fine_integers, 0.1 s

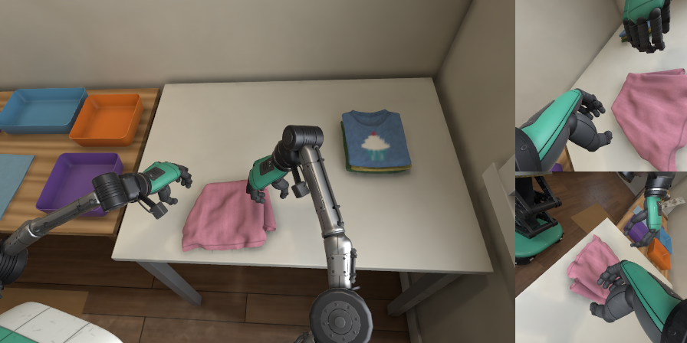R 604 -292 918, 3 -16 -99, -10 98 -16, 37, tips 15 21 124, 21 73 125, 4 73 125, -13 73 122, -28 75 109. L 615 -52 915, 9 -4 -99, -89 45 -10, 37, tips 15 -21 124, 21 -73 125, 4 -73 125, -13 -73 121, -28 -75 109. Base. Camera 213 -348 1642, 54 11 -84, 7 -99 -9
60431,-29241,91824,-1575,31031,-2453,3683,1518,2079,12449,2079,7265,12527,363,7259,12524,-1295,7292,12204,-2764,7523,10914,61465,-5168,91455,-16063,26295,-1285,3672,1513,-2092,12400,2107,-7254,12540,425,-7272,12519,-1284,-7303,12139,-2805,-7484,10932,0,0,0

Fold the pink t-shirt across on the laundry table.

59570,-29225,91764,735,31219,-1993,3697,1489,2043,12480,2078,7260,12529,361,7241,12518,-1293,7298,12201,-2760,7542,10913,60223,-4979,91502,-15847,26470,-1021,3661,1528,-2039,12421,2108,-7289,12486,428,-7278,12516,-1281,-7309,12136,-2798,-7490,10929,-1,1,0
